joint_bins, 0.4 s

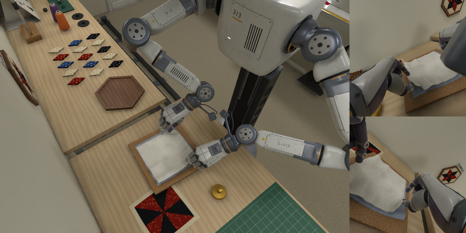R joints 81 10 -126 116 -159 104 -49, 461 -42 53, 34 -16 -93, 92 -15 37, 12, tips 15 27 124, 15 66 125, 7 44 75, -10 40 66, -21 39 59. L joints 35 57 -77 124 -12 -43 94, 469 115 53, 29 -37 -88, -92 16 -37, 12, tips 15 -27 124, 15 -66 125, 7 -44 74, -10 -40 66, -21 -39 60. Torso joints 739. Base. Camera 776 359 859, -39 -44 -81, -75 67 0

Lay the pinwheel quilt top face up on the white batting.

129 139 130 142 127 117 132 33 128 128 128 128 128 128 128 128 128 128 128 128 128 128 128 134 132 124 135 149 122 120 33 128 128 128 128 128 128 128 128 128 128 128 128 128 128 128 128 128 128 128
